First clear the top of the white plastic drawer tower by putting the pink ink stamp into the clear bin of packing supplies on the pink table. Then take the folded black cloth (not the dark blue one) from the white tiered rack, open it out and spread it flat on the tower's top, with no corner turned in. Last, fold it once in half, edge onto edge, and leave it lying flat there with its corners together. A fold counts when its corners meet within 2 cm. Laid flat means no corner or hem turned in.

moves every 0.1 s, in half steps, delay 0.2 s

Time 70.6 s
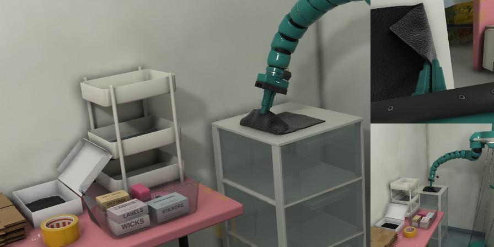C516 R557637730463590478423457452003e604543707

R575496542502500496500
R575498544507500488500
R575500544509500483500
R571500541511500483500
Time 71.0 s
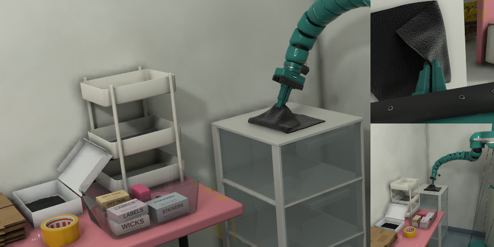C516 R572636739461589476425454453003e616545713

R562500535511500485500
R546498525507500488500
R527496516505500492500
hold
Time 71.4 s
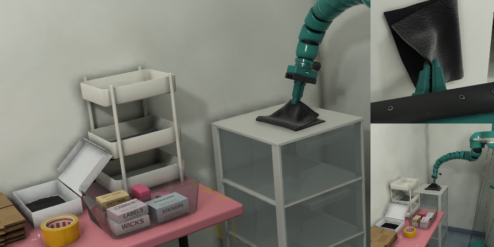C516 R587636748470594482420465451003e620543716

hold
hold
hold
hold
